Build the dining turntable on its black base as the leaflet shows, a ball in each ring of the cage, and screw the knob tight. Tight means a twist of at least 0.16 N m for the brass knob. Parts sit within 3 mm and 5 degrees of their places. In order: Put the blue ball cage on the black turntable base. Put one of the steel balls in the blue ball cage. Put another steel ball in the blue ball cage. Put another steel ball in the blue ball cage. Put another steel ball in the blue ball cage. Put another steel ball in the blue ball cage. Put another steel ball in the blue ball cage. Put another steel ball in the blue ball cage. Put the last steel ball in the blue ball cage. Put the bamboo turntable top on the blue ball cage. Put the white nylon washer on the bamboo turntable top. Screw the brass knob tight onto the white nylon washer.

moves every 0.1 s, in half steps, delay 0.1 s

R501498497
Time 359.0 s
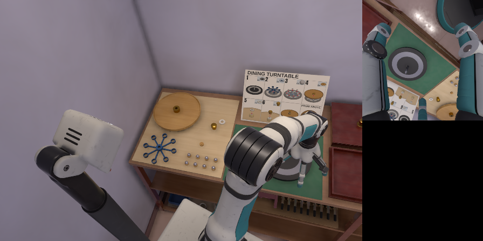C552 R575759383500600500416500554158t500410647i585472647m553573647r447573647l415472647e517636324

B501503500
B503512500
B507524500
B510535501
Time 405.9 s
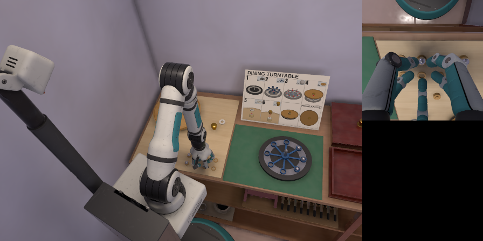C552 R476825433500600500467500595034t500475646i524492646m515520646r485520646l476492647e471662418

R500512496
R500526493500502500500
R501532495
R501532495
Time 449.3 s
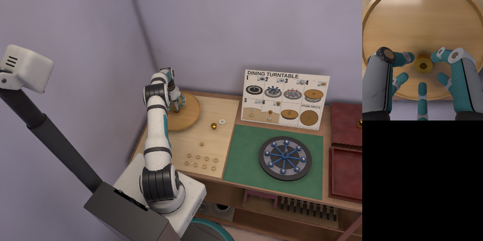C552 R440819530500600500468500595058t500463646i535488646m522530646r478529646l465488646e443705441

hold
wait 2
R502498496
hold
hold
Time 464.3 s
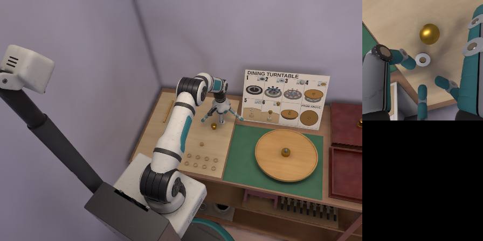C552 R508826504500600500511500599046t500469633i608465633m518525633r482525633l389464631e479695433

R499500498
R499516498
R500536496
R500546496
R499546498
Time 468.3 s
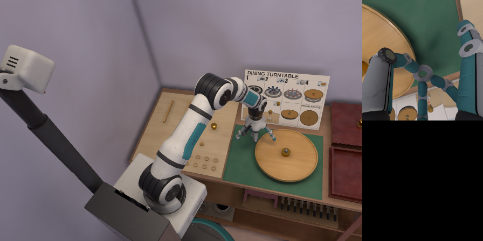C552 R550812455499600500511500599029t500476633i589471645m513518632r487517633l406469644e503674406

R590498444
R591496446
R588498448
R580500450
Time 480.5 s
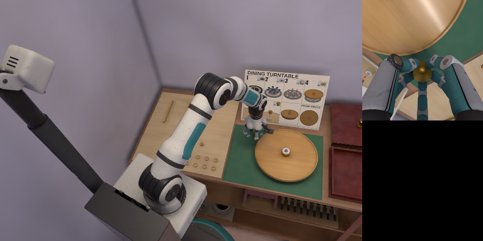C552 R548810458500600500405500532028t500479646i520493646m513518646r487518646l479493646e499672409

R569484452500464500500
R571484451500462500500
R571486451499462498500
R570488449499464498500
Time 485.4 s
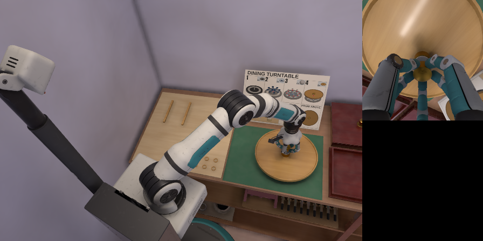C552 R581813435500600500571500571028t500478646i520493646m513517646r487518646l479493646e516682395

R503496501500606500500
R503498501499606498500
R502496499499606498500
R502496499502606499500
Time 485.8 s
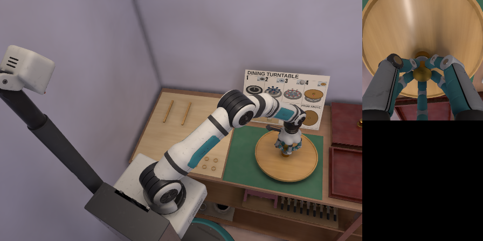C552 R581813435500600500600500509028t500478646i520493646m512517646r486517646l479492646e516682396

R502496499502608499500i485509491m491486491r510484490l516509491
R502496499500608500500
R502496499500606500500
R502494499499606498500
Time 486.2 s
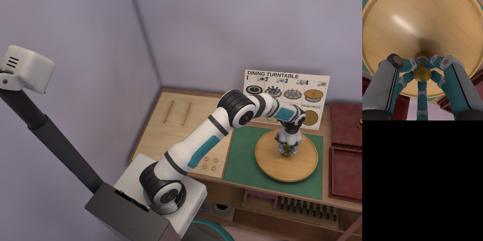C552 R581813435499600500569500428028t500478646i520493646m512517646r486518646l478493646e516682396

R502496499499606498500
R502496499502606499500
R502496499502606499500
R502496499500606500500
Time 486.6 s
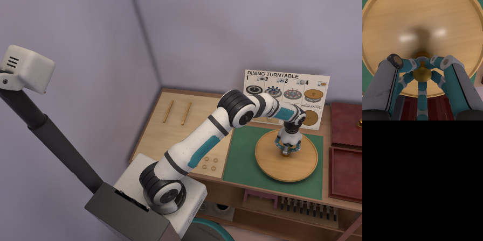C552 R581813435500600500507500400028t500479646i520493646m512518646r486518646l478493646e516682395

R502494499499606498500
R502494499499600498500
R500494500500564500500
hold
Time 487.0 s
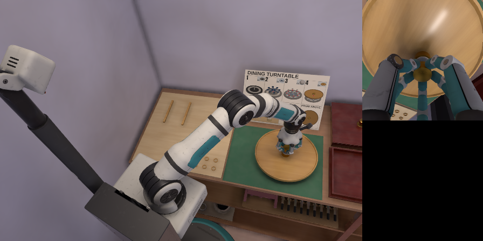C552 R581813435500600499435499424028t500479646i520494646m513518646r486518646l478494646e516682396

hold
hold
R500494500501498497500t500506497i492504496m495492496r505491495l508504496
R500494500501494497500t500501500i499500500m500499500r500499500l501500500
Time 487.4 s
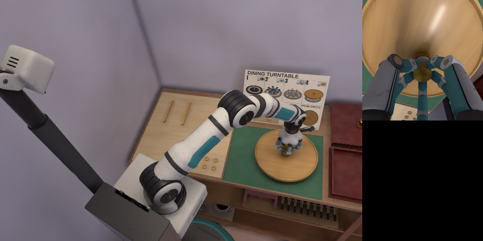C552 R581813435499600500428499431028t500479646i520494646m513518646r487519646l478494646e516682395

R500494500500492500500t500499500i501500500m501500500r500501500l499500500
R500496500500490500500m501500500
R499498498500480500500t500499499i501500499m500500499r500500499l499500499
R499498498500462500500t500498500i501499500m500500499r500500499
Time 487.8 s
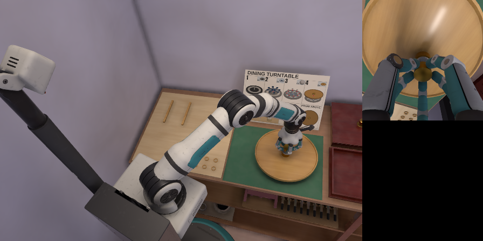C552 R581813435500600500433500426033t500478646i522494646m514521647r485521647l477493647e516682396

R499498498500432500500t500495500i505498500m503503499r498503499l495499500
R499498498500406500500t500494501i506498500m504504499r497504499l494498500
R499498498500396500500t500495501i505498500r497504499l495498500
R499498498500394500500m502502500r499502500l498499500
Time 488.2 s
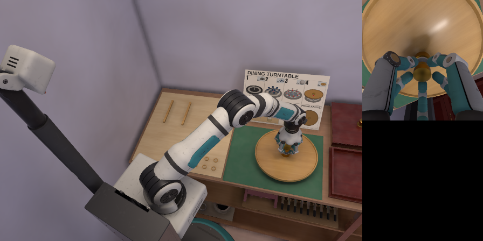C552 R581812435500600499483500401041t500473646i526492646m516523646r483523646l472492646e516682396

R497498499500394500500t500498500
R497498499501394502500t500499500
R497500499501394502500t500499500i501500500
R499500498500394500500
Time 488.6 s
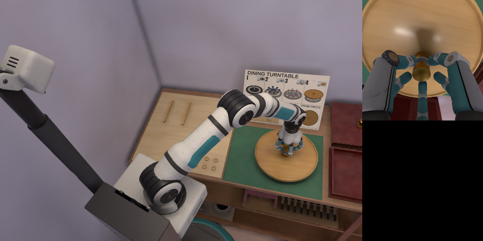C552 R581812435500600500559500419044t500470646i528491646m518525646r482525646l471491646e516682396

R497498499502394499500
R498498501500394500500
R497498499500394500500
R497498499500394500500
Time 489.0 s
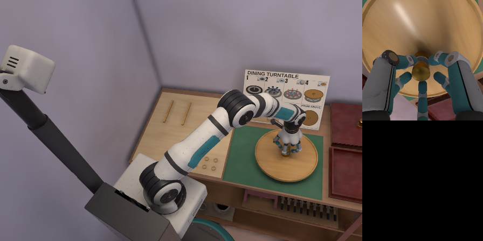C552 R581813435500600500599500487044t500470646i529491646m518525646r482525646l471491646e516682396

R499496498500394500500
R497498499500394500500
R497498499500394500500
R499498498500394500500
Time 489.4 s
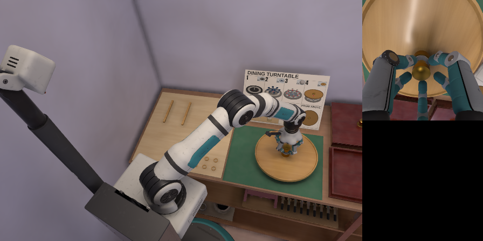C552 R581813435500600500579500562044t500470646i529491646m518525646r482525646l471491646e516682396

R499498498500394500500
R499498498500394500500
R499498498500394500500
R498498497500394500500
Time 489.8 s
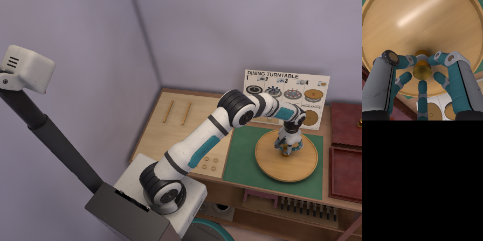C552 R582813436500600500510500599044t500470646i529491646m518525646r482525646l471491646e516682396

R498498497500394500500
R499498498500394500500
R499498498500394500500
R499498498500394500500
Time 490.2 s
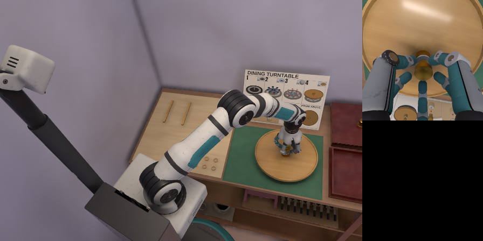C552 R581813436499600500428500570044t500470646i529491646m518525646r482525646l471491646e516682396

R500498500500394500500
R500498500500394500500
R499498498500394500500
R499498498502400499500
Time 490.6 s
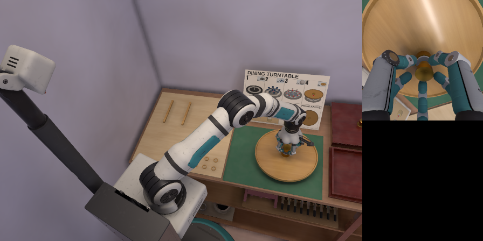C552 R581813436500600499400500507044t500470646i529491646m518525646r482525646l471491646e516683396

R497498499502438499500
R497496499500478500500
R499496498
R499498498
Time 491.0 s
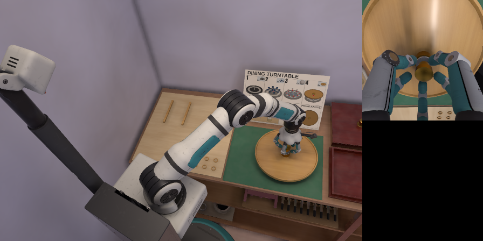C552 R581813436500600499405500469044t500470646i529491646m518525646r482525646l471491646e516682396

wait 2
Rt500503500i497501500m499498500r501498500l502500500
Rt500505500i496501500m498497500r502497500l504501500
Ri496501500m498497500r502497500
Rt500505500i495501500m498497500r502497500l504501500
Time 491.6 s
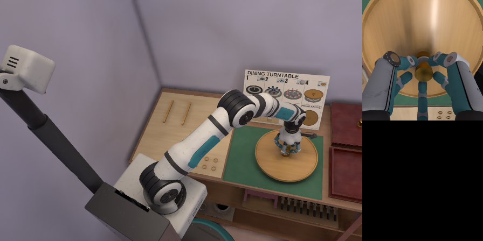C552 R581813436500600499405500469039t500474646i526492646m517523646r483523646l473491646e516682396

Rt500504500i496501500m498497500r502496500l504501500
Ri496501500m497496500r502496500l504501500
Rm500501500r503496500l504501500
Rt500505497i492503496m495493496r505494496l506502496
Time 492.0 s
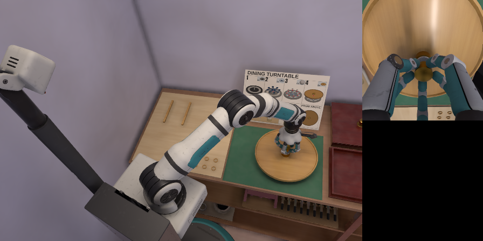C552 R581813435500600499405500469033t500478646i522493647m515521647r485520647l478493646e516682396

Rt500510495i485505492m491487492r509488492l513504493
Rt500510495m490486492l513504493
R499496498500514500500t500510494i483506490m490486491r510486491l514505492
R499496498500540500500t500513493i480507487m487482488r513483488l517506489
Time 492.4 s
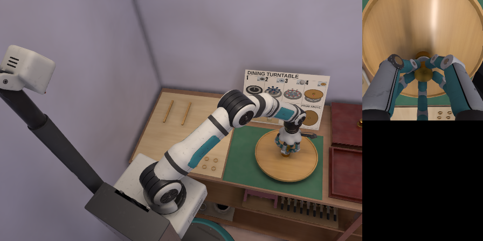C552 R581813435500600499404500470029t500480645i520493646m514520646r486519646l480493645e516682396

R499496498500568500500t500511494i482507489m489485490r511485490l515505491
R497496499502590499500t500512494i481507489m488484490r511484489l516506491
R497496499502602499500t500513493i479508488m487482488r512482488l518506490
R497496499500606500500t500516491i476510484m484479485r514479485l521507487
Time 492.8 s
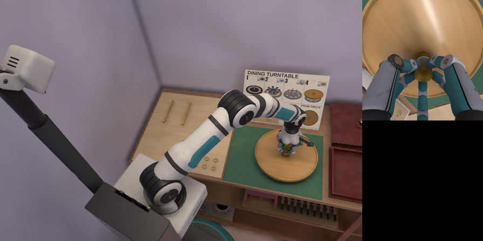C552 R581813435500600500403500525028t500480645i520492645m514519645r487519645l480493644e516682395

R497496499500606500500t500518489i474511482m483477483r516477483l524508484
R497496502500604500500t500519489i473511481m482477482r516477482l524509484
R497496502500606500500
R497496502500606500500m483478483r516478483
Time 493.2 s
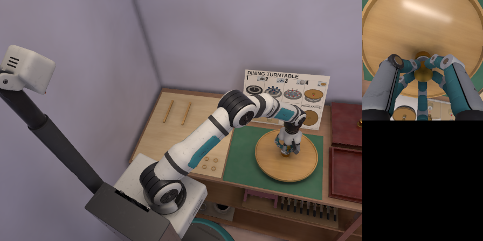C552 R581813435499600500450500587028t500480645i520492645m514519645r487518645l481493644e516682395

R498496504500606500500
R498496504500606500500
R498496504502604499500t500518489i474512482r515478484l523509485
R500496504502604499500
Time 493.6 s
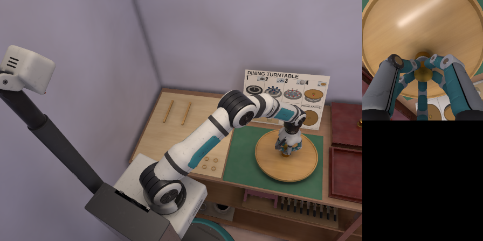C552 R581813435499600500537500593028t500480645i520492645m514519645r487518645l481493644e516682395

R500496504500606500500
R502496503500606500500
R502496503501606497500
R502496503501606497500
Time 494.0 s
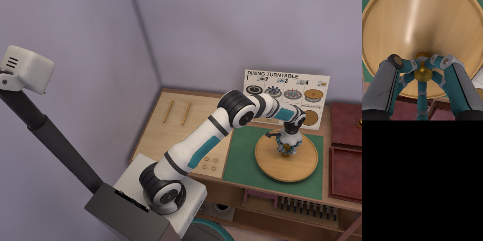C552 R581813434499600500588501548027t500480645i520492645m513519645r486517645l481492645e516682395

R504496502500606500500
R504496502500606500500i475512483m485478484l523510485
R504496502501606497500
R503494501501604497500
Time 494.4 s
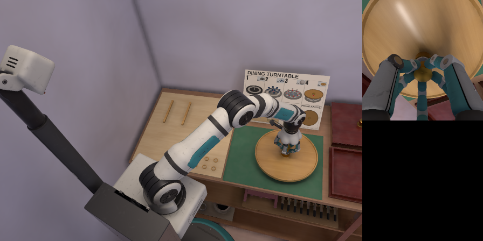C552 R581813435499600500595501470028t500480645i519492645m513519645r486518645l481492645e516683396

R504494500502604499500
R504496500500606500500
R504496500499606498500
R504496500499606498500
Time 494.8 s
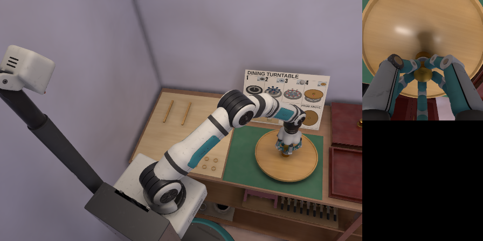C552 R580813435499600500546500411028t500480645i519493645m513519645r486518645l480493645e516682396

R503496498501606497500
R503496498502606499500
R502496496500606500500
R501496497500606500500
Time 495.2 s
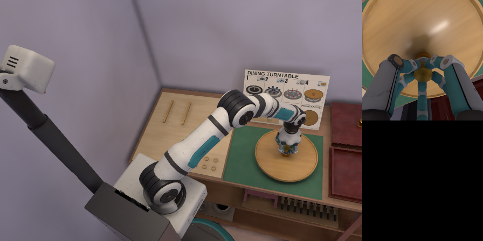C552 R580813435500600500468500405028t500480645i519493645m513519645r486518645l480493645e516682396

R501496497499582498500
R501494497499538498500
R499494498500510500500
Rl523511485
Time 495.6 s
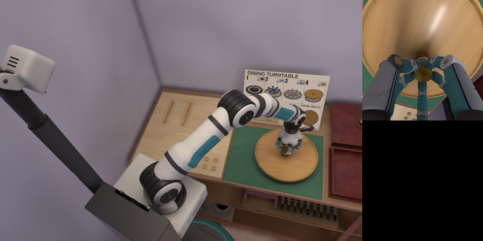C552 R581813435500600500428500430028t500480645i519493645m513519645r486518645l481493645e516682396

Rt500516491i478511485m487480486r514481486l519510487
Rt500513493i482510488m489483489r512484489l516509490
R499496498500498500500t500511494i485508491m491486491r510487491l513507492
R499496498500496500500t500504499i494503498m497495498r503495498l505502498
R499496498500494500500t500499500i500499500m500499500r500499500l500499500
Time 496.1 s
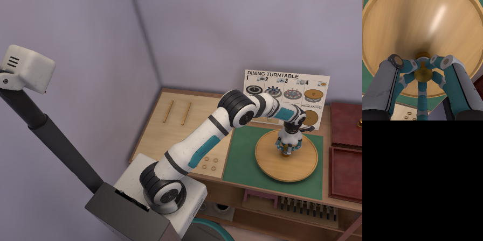C552 R581813435500600500429500430029t500480645i520493646m513520646r485519646l480493645e516683396

R499496498500492500500i500499500m501500500r500500499
R499498498500490500500t500499499i500499499r500500499l500500499
R499498498500480500500i500500499m501500499r500500499l500501499
R499498498500462500500t500497499i503499499m502501499r499502499l498500499
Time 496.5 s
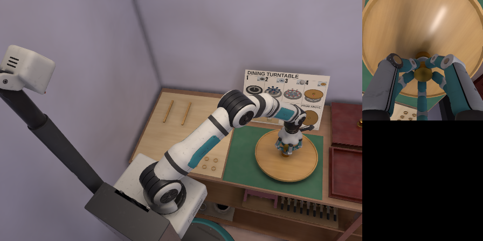C552 R581813435500600500434499425033t500478645i521492646m514521646r484520646l478491645e516683396

R499498498500432500500t500495500i505499500m503503500r499503500l496500500
R499498498502406499500t500496500i504499500m502503500r499504500l496500500
R499498498502398499500t500498500i502499500m500501500l498500500
R499498498500398500500t500498501i502499501r500501501l498500501
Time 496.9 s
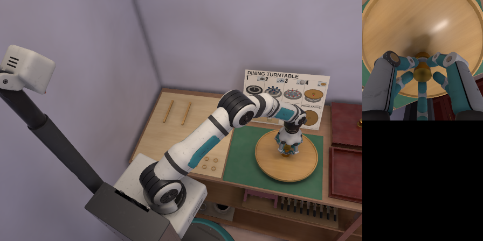C552 R581813435500600500484500401040t500474645i525491645m517524646r483523646l475491645e516682396

R497498499500396500500t500497502i503500501m500500501l498500501
R497498499500394500500i503500501m501500501
R497498499500394500500l498499501
R499498498500394500500t500499500m501500500r500501500
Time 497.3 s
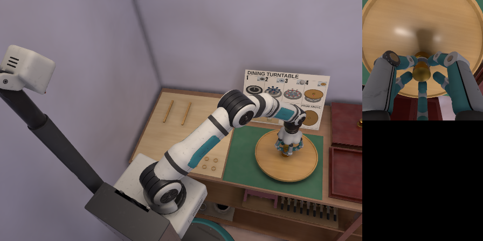C552 R581813435500600500559500419042t500471647i527491646m517524646r483524647l473491646e516682396

R499498498500394500500
R499498498500394500500t500499500l499500500
R497498499500394500500
R497498499500394500500
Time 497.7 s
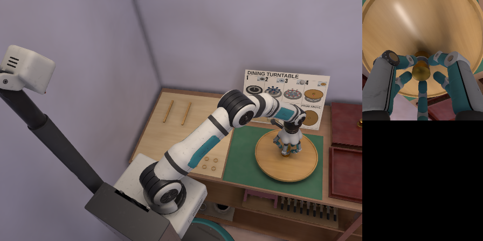C552 R581813435500600500599500486043t500470647i528491646m517524646r483524647l472491646e516682396

R499498498500394500500
R499496498501394502500
R497498499501394502500
R497500499500394500500
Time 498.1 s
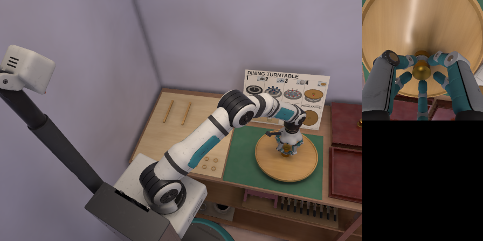C552 R582813435499600500579500561044t500470647i528491646m517524646r483524647l472491646e516682396

R497498499500394500500
R497498499500394500500
R499498498502394499500
R499498498502394499500
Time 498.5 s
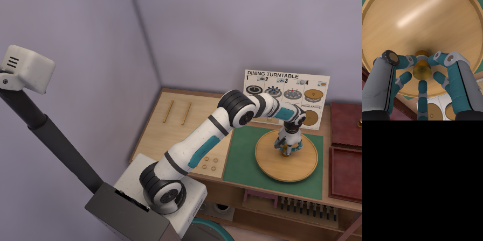C552 R581813436499600500511500599044t500470647i528491646m517524646r483524647l471491646e516683396

R499498498500394500500
R496498498500394500500
R496498498500394500500
R499498498500394500500
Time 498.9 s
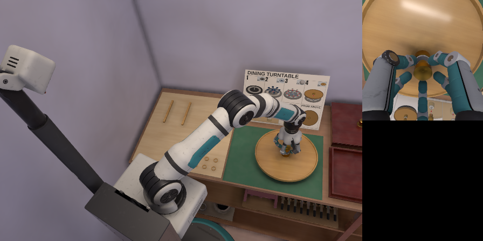C552 R581813436499600500429499570044t500470647i528491646m517524646r483524647l471491646e516682396

R500498500500394500500
R500498500502394499500
R499496498502394499500
R499496498500398500500
